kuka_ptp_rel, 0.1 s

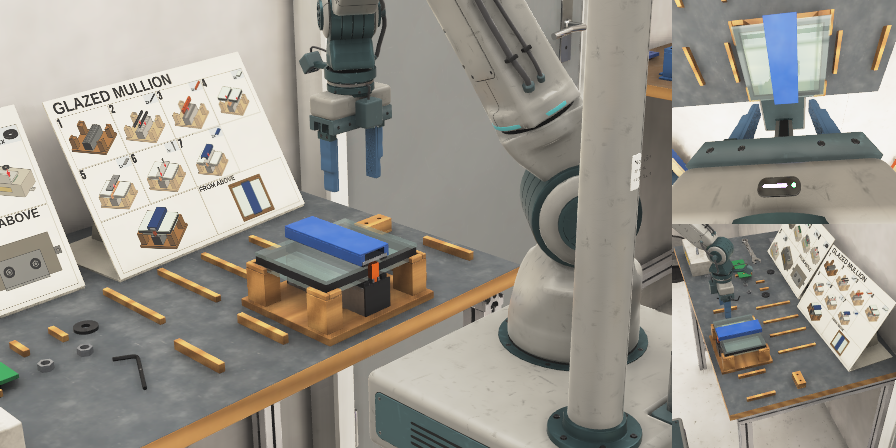R joints -47 26 -65 119 30 53 -35, 464 -43 1057, 0 0 -100, 2 -100 0, 69. Torso joints 580. Base. Camera -608 947 1558, 70 -62 -36, -67 -74 -3

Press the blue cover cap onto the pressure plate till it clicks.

PTP_REL {A1 -3.32, A2 -2.67, A3 -2.93, A4 0.63, A5 -2.92, A6 0.69, A7 2.05}
